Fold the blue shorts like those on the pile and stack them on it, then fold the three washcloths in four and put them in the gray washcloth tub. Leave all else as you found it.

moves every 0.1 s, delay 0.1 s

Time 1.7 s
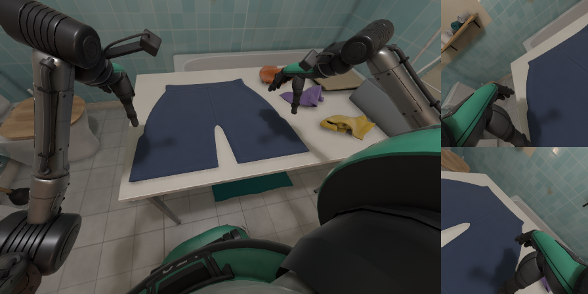C555 R554576349500600499460501592096t515488623i521606624m504606625r487607622l472604602e616561269 L446569327500600500540500409096t515512623i521394624m504394625r487393622l472396602e426581253 E476548

hold
E490497
E465491
E433482
E407476
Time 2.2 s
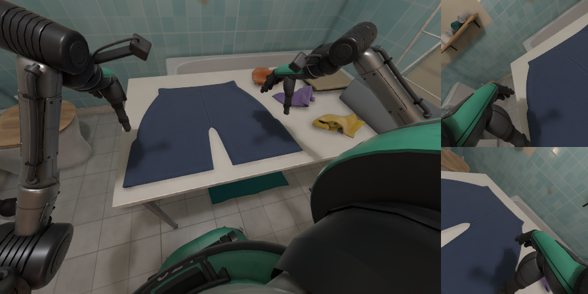C555 R549577351500600499456501590096t515488623i521606624m504606625r487607622l472604602e614561274 L442569325500600500544500410096t515512623i521394624m504394625r487393622l472396602e425582250 E469546

E399474
E413477
E444485
hold
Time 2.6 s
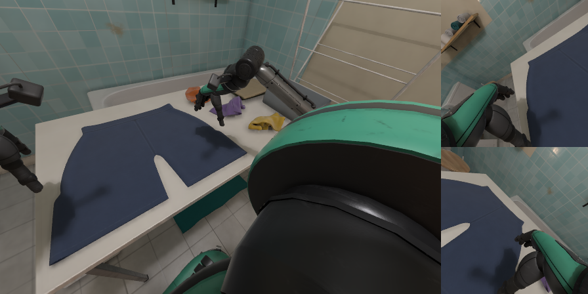C547 R498582363501600499425501567096t515488623i521606624m504606625r487607622l472604602e588566316 L409575297500600500575500434096t515512623i521394624m504394625r487393622l472396602e422587222 E449541

hold
hold
hold
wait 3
Re497506499
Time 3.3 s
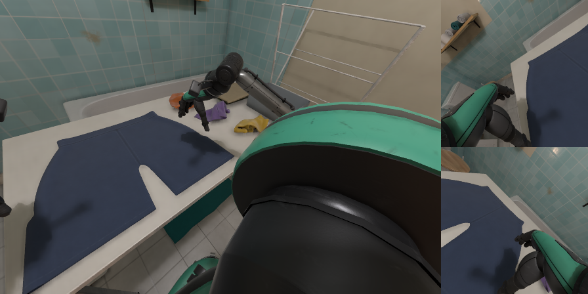C544 R486579359501600499419501558096t515488623i521606624m504606625r487607622l472604602e580563322 L404572285500600500582500442096t515512623i521394624m504394625r487393622l472396602e425584211 E446540

Re493513498
Re491516498 Lm500501500r500501500
R496500499500499500500t500506501i500494501m500494500r500494500l500496502 L501500498500502500500t500494501i500506501m500506500r500506500l500504502
R491501499500498500500t500511501i500489501m500488500r500488500l500491504 L502501495500505500500t500489501i500511501m500512500r500512500l500509504e496501491
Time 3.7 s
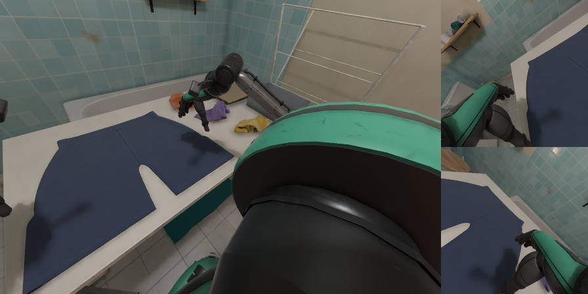C544 R485579359500600499419501558096t515488623i521605624m504606625r487606622l472604602e577568322 L404572285500600500581500442096t515512623i521395624m504394625r487394622l472396602e425584211 E446540

R483502498500496500500t500511501i500488501m500488500r500488500e494492510 L504503492500509500500t500488501i500512501m500512500r500512500e492500482
R476503497500494500500t500512500i500488500m500488500r500488500 L505505488500513500500t500487500i500512500m500512500r500512500l500504502e489500476
R472504497500493500500t500512500i500489500m500488500r500488500l501495503 L506506486500515500500t500488500i500511500m500512500r500512500l501506503e488501472
R471504497500493501500t500512500i500489500m500488500r500488500l501490503 L506506486500515499500t500488500i500511500m500512500r500512500l501510503e491502474
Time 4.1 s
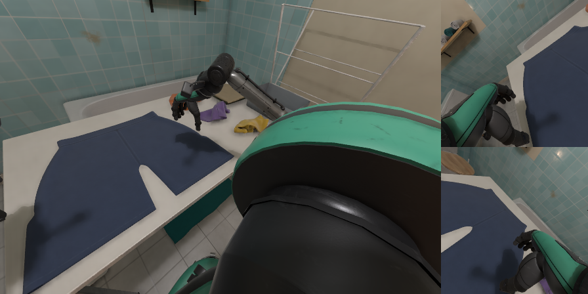C544 R479580359501600499416501554076t515501624i521591626m504593625r488593622l472596606e574564326 L406573282499600500574501432075t515498624i521408626m504408625r488407622l472404606e422585205 E446540

R471503497500493501500t500512500i500489500m500488500r500488500l501488503 L506506487500515499500t500488500i500511500m500512500r500512500l500515502e497504477
R471504497500493501500t500504500i500498500m500499500r500495500l500490501 L506506487500515499500t500495500i500502500m500501500r500505500l500509501
R472504497501494501500t501519497i500491499m500496499r500496500l500492500 L507506487500515500500t501481497i500509499m500504499r500504500l500507500
R472504498500494501500t500501500i500496500m500496500r500497500l500497500 L506506486500515500500t500499500i500504500m500504500r500503500l500502500
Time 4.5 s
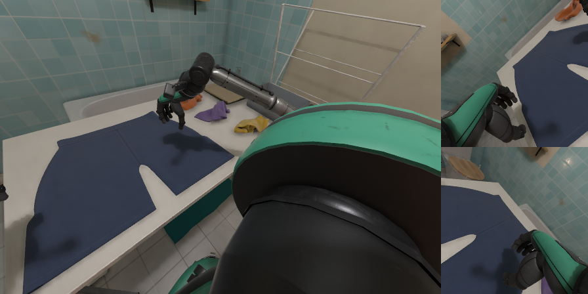C544 R467582358501600499411502545050t515514624i521579626m504579625r488579622l473583609e570553334 L408576276500600500556500417049t515485624i521421626m504421625r488421622l472418609e420586194 E446540

R471504498500494501500t500501500m500495500l500497500 L506506486500515499500t500498500i500503500m500502500l500503500
R471504497500493501500t500505500i500496500m500498500 L506506487500515499500t501486497i500510498m500507499
R472504497501493501500t500499500i500501500m500499500 L506506487500515500500t500502500i500499500m500501500
R472504497501493501500i500501500 L506505487500515500500i500498500
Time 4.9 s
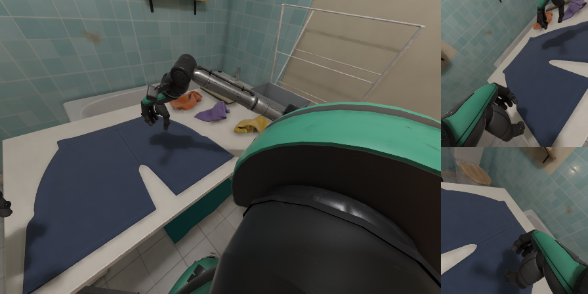C544 R453585357501600499406501535037t515523624i521573625m504576625r488576622l473578609e554560338 L411579270500600500534500406029t516472623i521430624m504426625r488424622l472422609e421588184 E446540

R472504497500493501500 L506506487500515499500
R472504497500494500500 L506506487500515499500
R472504497500494500500 L507506486500515500500
R472503497500493501500 L506505487500515500500
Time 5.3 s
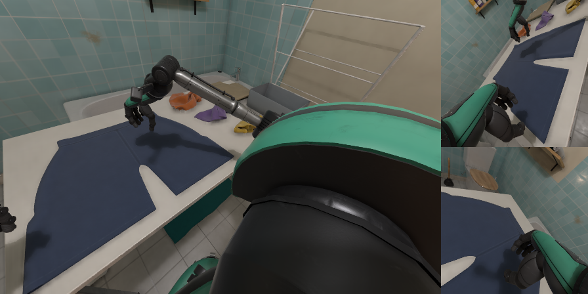C544 R441587355501600499403501526041t515519624i521575625m504575625r488576622l473578609e541566338 L414582264500600500512500401041t515481624i521425625m504425625r488424622l472422609e423589177 E446540

R472503497501493501500 L506506487500515499500
R472504497501494501500 L507506487500515499500
R472504497501494500500 L506506486500515500500
R472504497500493500500 L506506487500515500500
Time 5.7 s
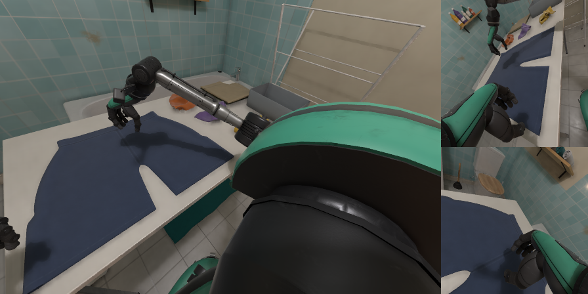C544 R431589354501600500401501517042t515519624i521575626m504575625r488576622l473578609e532567337 L417584259500600500492500400041t515481624i521425625m504425625r488424622l472422609e424589173 E446540

R472504497500493501500 L506506487500515499500
R473504497500493501500 L507506487500515499500
R473504497501494501500 L506506487500515500500
R472504497501494501500 L506506486500515500500
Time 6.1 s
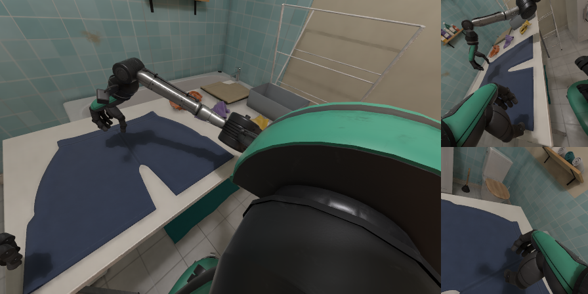C544 R417591353501600499400501505042t515519624i521575626m504575625r488576622l473578609e517567335 L420587253500600501467501406041t515481624i521425625m504425625r488424622l472422609e425589166 E446540

R472504497500493500500 L506506486500515500500
R472504497500493500500 L506506487499515500500
R472504497500494501500 L506506487499515499500e496493488
R472504497500494501500 L507506487500515499500e495491486
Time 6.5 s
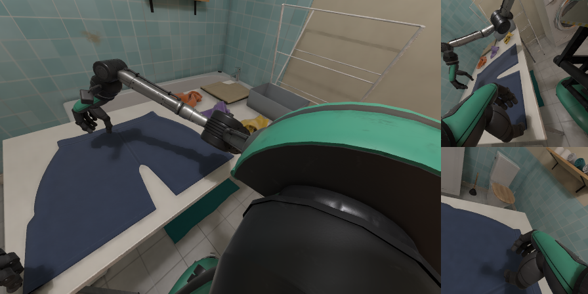C544 R405593352501600500400501495042t515519624i521575626m504575625r488576622l473578609e504564332 L422590247500600500446500416041t515481624i521425625m504425625r488424622l472422609e425588162 E446540

R476503498501494501500 L506505488500513500500
R482502498501496501500 L504503491500510500500
R490501499501498500500 L503502495500506500500
R496500500500499500500
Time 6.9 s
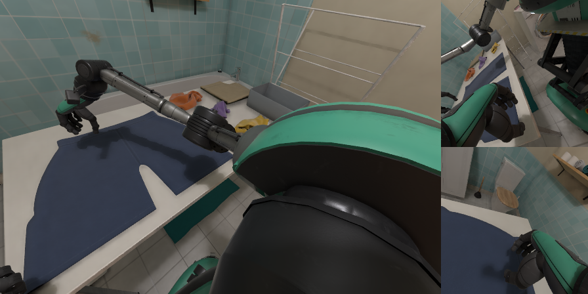C544 R396594351500600500401500489042t515519624i521575626m504575625r488576622l473578609e497561329 L425592243500600500433500426041t515481624i521425625m504425625r488424622l472422609e425586159 E446540

hold
hold
hold
B503497503
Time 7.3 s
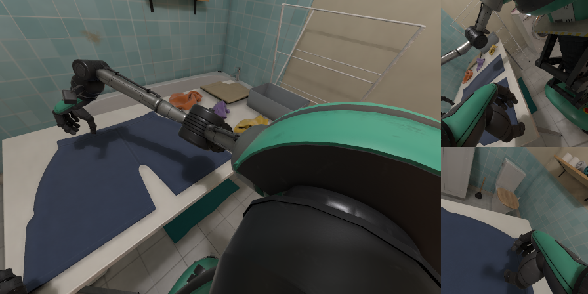C544 R395594351500600500401500488042t515519624i521575626m504575625r488576622l473578609e495560328 L425592243500600500432500427041t515481624i521425625m504425625r488424622l472422609e425586158 E446540

B509489512
R500501501 B518479523
B526470532
B532465539
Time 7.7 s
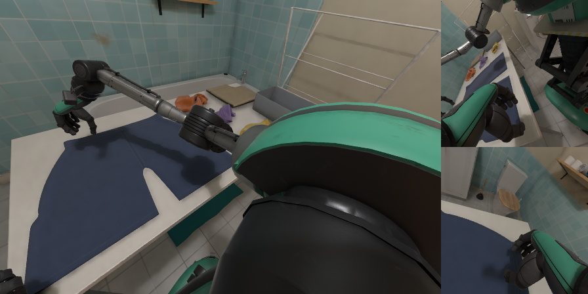C544 R394596353500600500401500487042t515519624i521575626m504575625r488576622l473578609e495563330 L424594245500600501432500426041t515481624i521425625m504425625r488424622l472422609e424588160 E446540

B534463542
B532464540
B528468535
B521476527
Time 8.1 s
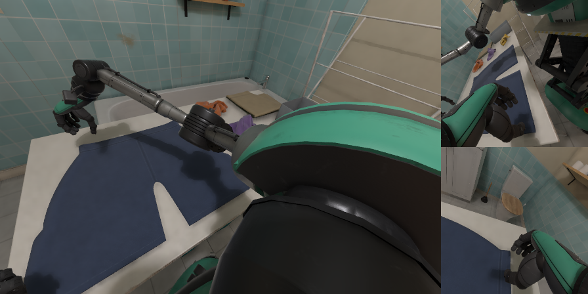C544 R395596353500600500401500487042t515519624i521575626m504575625r488576622l473578609e497562329 L426593245500600500433500426041t515481624i521425625m504425625r488424622l472422609e426587160 E446540

B512485516
hold
hold
hold
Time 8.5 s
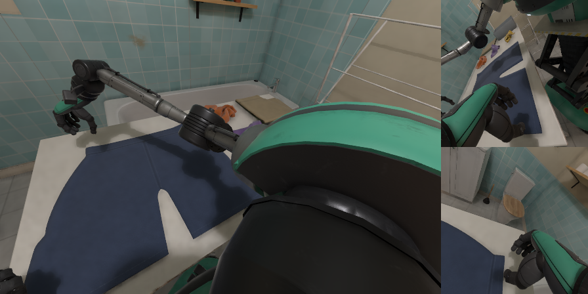C545 R395595351500600500401500488042t515519624i521575626m504575625r488576622l473578609e495561327 L424592242500600500431500427041t515481624i521425625m504425625r488424622l472422609e424586158 E446540

hold
hold
hold
hold
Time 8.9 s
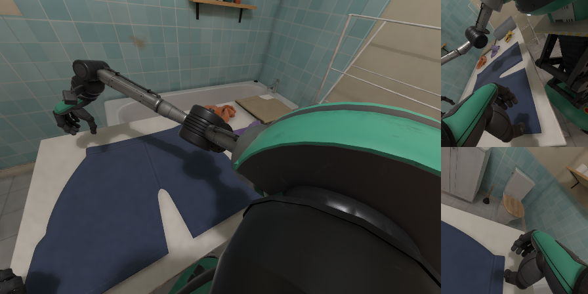C545 R396597348500600500401500488042t515519624i521575626m504575625r488576622l473578609e497563325 L426594239500600500432500427041t515481624i521425625m504425625r488424622l472422609e426588155 E446540

hold
E507502
E529507
E561515
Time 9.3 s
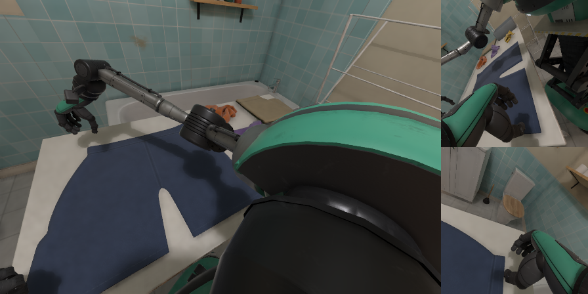C545 R397597349500600500401500488042t515519624i521575626m504575625r488576622l473578609e497563325 L426594240500600500432500427041t515481624i521425625m504425625r488424622l472422609e426588156 E448541

E591523
E607527
E603526
E578520
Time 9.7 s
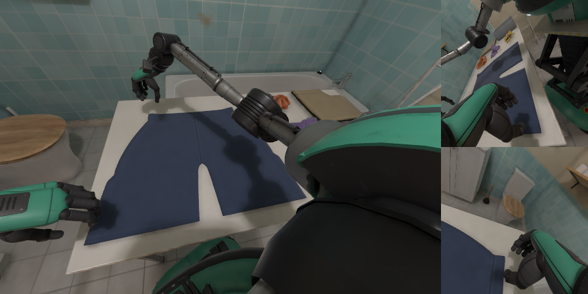C551 R442593380500600500402500520042t515519624i521575626m504575625r488576622l473578609e529559326 L435591268500600500412500452041t515481624i521425625m504425625r488424622l472422609e408585188 E468546

hold
hold
hold
hold
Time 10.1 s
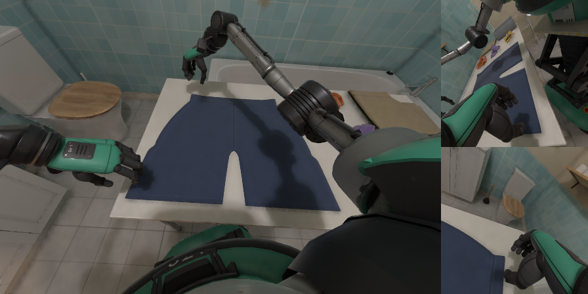C556 R479594390500600500411500546042t515519624i521575626m504575625r488576622l473578609e549560315 L443592284500600500402500478041t515481624i521425625m504425625r488424622l472422609e395585215 E480549

hold
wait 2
R500506500500499500500 L500507500
R500513500500498500500 L500515501500501500500
R500522501500497500500 L500524502
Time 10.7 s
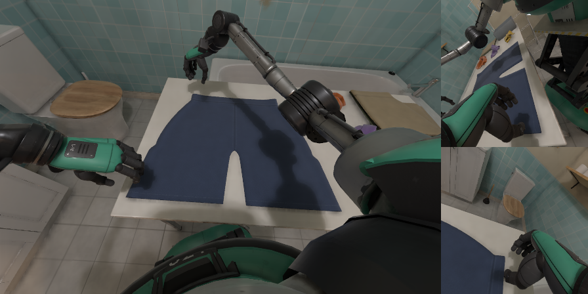C556 R480596391500600500411500545042t515519624i521575626m504575625r488576622l473578609e549561315 L443594285500600500402500479041t515481624i521425625m504425625r488424622l472422609e396586214 E480549

R500527502500497500500 L501530503500501500500
R499529501500496500500 L501533503500501500500
R499528501501496500500 L501532502500502500500
R499524501501497500500 L500526502
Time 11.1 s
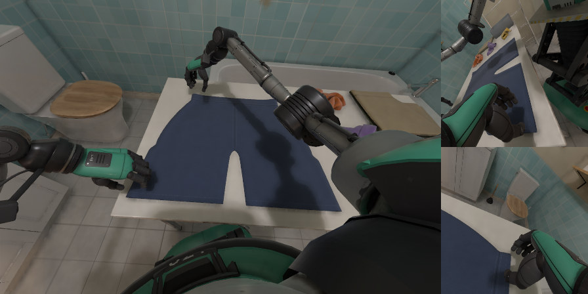C556 R480606391500600499409500541042t515519624i521575626m504575625r488576622l473578609e547563314 L443605286500600500402500480041t515481624i521425625m504425625r488424622l472422609e397588211 E480549

R500517501500498500500 L500519502
R500508500 L500509501
hold
L500500499
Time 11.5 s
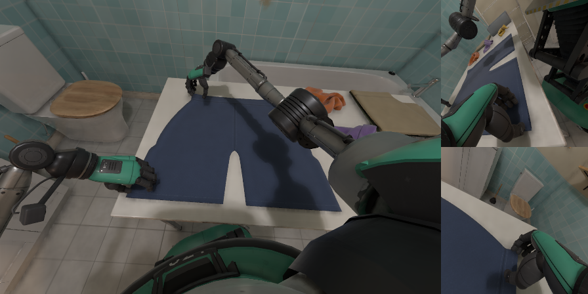C556 R480614391500600500408500538042t515519624i521575626m504575625r488576622l473578609e545564313 L443613287500600500402500481041t515481624i521425625m504425625r488424622l472422609e398589209 E480549

hold
R500500500
R500501500 L500501500
R500502500 L500502500
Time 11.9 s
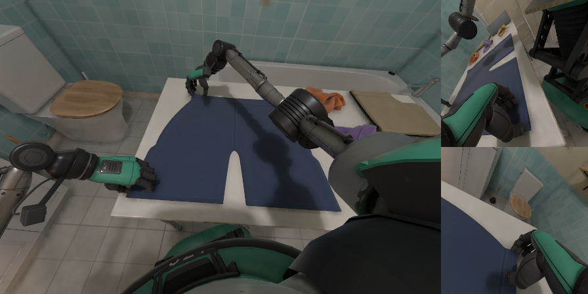C556 R480614391500600500408500538042t515519624i521575626m504575625r488576622l473578609e545564313 L443614286500600500402500481041t515481624i521425625m504425625r488424622l472422609e398589209 E480549

R500503500 L500502500
R500503500 L501502500
R500503500 L501503500
R500503499 L500503500
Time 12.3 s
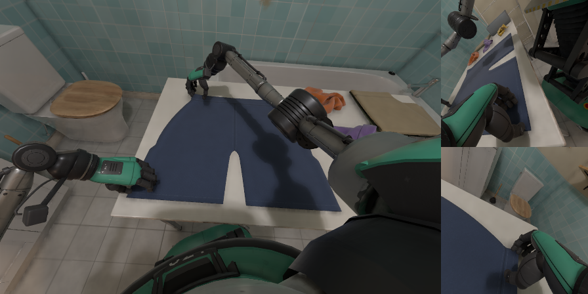C556 R480615391500600500408500538042t515519624i521575626m504575625r488576622l473578609e545564313 L443615286500600500402500481041t515481624i521425625m504425625r488424622l472422609e399589208 E480549

R500503499 L500502500
R500503500 L500502500
R500503500 L500503500
R500503500
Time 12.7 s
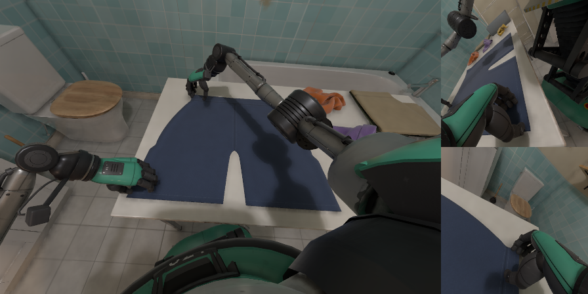C556 R480616391500600500408500538042t515519624i521575626m504575625r488576622l473578609e544565313 L443615287500600500402500481041t515481624i521425625m504425625r488424622l472422609e399589208 E480549

Li500499501
Lt499500501m500500501
hold
hold
hold
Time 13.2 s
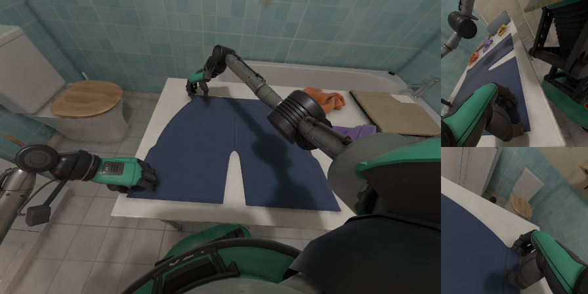C556 R480617391500600500408500538042t515519624i521575626m504575625r488576622l473578609e544565313 L443615287500600500402500481041t515481625i521426626m504425625r488424622l472422609e399589208 E480549

R499502501
R499503501 L500502500m500499500
R500503500 Li500498500
R500504500t500500501
L500503500
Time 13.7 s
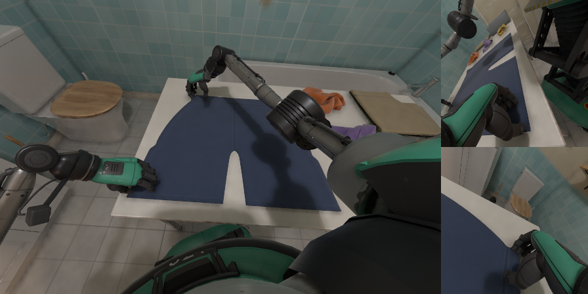C556 R480617392500600500408500538042t515518624i521575625m504575625r488576622l473578609e544565313 L443615287500600500402500481041t515481625i521425626m504425625r488424622l472422609e399589209 E480549

hold
Rt500501500 Lt500501499
Li500498500
Rm500501501
L499502500
hold
L500502500
